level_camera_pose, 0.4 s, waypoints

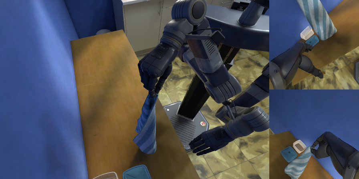R 49 361 245, -8 95 -30, -72 -26 -64, 0, tips 15 40 123, 18 54 124, 6 45 63, -10 43 56, -22 42 51. L 293 684 193, 0 100 0, 96 0 28, 96, tips 15 12 123, 21 -106 124, 4 -106 125, -13 -107 122, -28 -104 102. Camera 906, -2 81 58, 100 3 0
R512590311492595470428474436000t500500500i500500500m500500500r500500500l500500500 L573671298500600500596500528096t500500500i500500500m500500500r500500500l500500500

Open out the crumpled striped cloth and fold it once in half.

Rt503524489i503478489l501499500
